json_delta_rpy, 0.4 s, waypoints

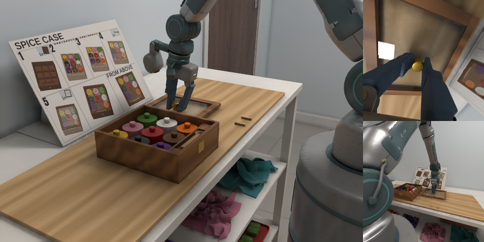R 605 38 838, 17 3 -99, 96 20 17, 23. Base. Camera -175 806 1270, 63 -66 -41, -72 -69 0

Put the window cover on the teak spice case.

{"arm": {"position": {"x": -7.9, "y": 8.9, "z": 98.8}, "rotation": {"roll": 0.0, "pitch": -0.1, "yaw": 8.0}, "grip": 0.10}, "base": {"forward": 0.1, "left": -0.1, "turn_left": 0.0}}
